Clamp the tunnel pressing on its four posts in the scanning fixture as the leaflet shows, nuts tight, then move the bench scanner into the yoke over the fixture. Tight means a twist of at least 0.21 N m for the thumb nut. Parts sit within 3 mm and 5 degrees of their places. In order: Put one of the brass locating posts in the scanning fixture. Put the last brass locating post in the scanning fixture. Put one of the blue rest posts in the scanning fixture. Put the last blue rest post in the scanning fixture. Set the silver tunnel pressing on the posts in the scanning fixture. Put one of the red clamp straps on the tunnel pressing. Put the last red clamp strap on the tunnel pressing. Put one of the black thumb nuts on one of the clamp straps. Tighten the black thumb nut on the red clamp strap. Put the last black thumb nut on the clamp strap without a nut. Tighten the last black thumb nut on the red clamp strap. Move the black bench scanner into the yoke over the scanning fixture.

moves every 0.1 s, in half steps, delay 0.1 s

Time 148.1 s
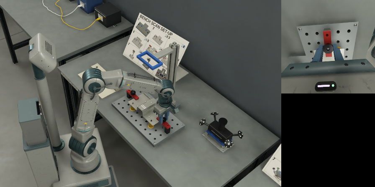C545 R535857560499600500411499454028e451775547

R499504498500614500500e496504517
R499504498500616500500
R499504498500616500500
R499504498500614500500
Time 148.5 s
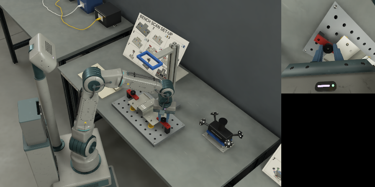C545 R535857560499600500406499535028e451776550

R499504498500614500500
R500502500500608500500e496504527
R500502500500568500500
R500502500500526500500
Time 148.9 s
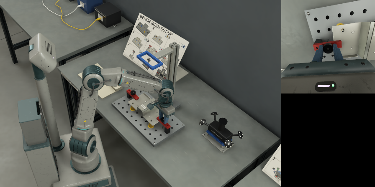C545 R535857560500600501451499587028e450777554

hold
hold
R500502500500500500514
R500502500500500500510
